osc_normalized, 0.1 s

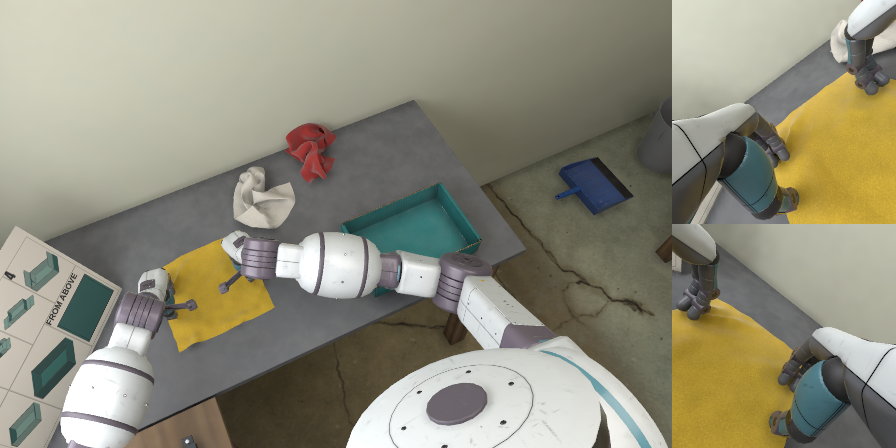R 796 60 763, 2 0 -100, 100 4 2, 39, tips 21 28 153, 30 88 155, 6 88 154. L 807 262 762, 3 -1 -100, -98 17 -3, 41, tips 21 -27 153, 30 -88 154, 6 -88 154. Base. Camera 112 144 2007, 46 -24 -85, -51 -86 -4

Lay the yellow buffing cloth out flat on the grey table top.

[-0.001, 0.000, -0.011, 0.000, 0.000, 0.000, 0.33, 0.000, 0.000, 0.000, 0.000, 0.000, 0.000, 0.000, 0.000, 0.000, 0.000, 0.000, -0.009, 0.000, 0.000, 0.000, 0.32, 0.000, 0.000, 0.000, 0.000, 0.000, 0.000, 0.000, 0.000, 0.000, 0.000, 0.000, 0.000]
